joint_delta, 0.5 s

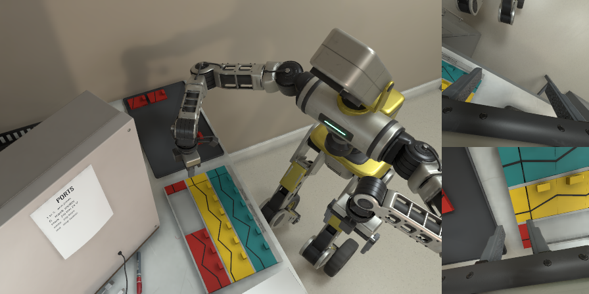R joints 63 60 -58 106 78 -101 61, 427 -305 72, 1 -2 -100, 34 94 -2, 38. L joints 101 60 -76 130 -70 104 -107, 309 209 197, 0 0 -100, 0 100 0, 110. Torso joints 299. Base. Camera 872 309 1176, -42 -44 -80, -72 69 1

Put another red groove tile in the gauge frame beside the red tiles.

R428710532527557581342500 L500500500500500500500500 B500500500
